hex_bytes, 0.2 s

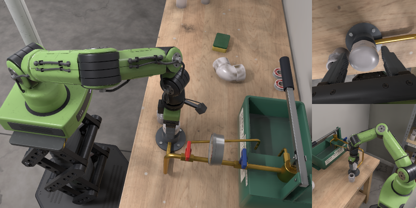R 50 821 526, 0 100 0, -14 0 -99, 71. Camera 914, 0 80 60, 100 0 0

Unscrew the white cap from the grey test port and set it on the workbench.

8017FC8028007FE7F5AB1
